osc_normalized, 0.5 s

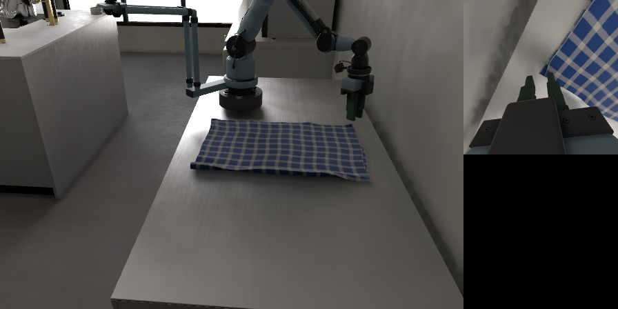R 386 139 43, 6 1 -100, -4 -100 -2, 24. Camera 1011 -885 540, -67 56 -49, 64 77 0

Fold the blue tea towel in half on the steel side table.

[0.009, -0.043, -0.001, -0.024, -0.007, -0.001, 0.27]
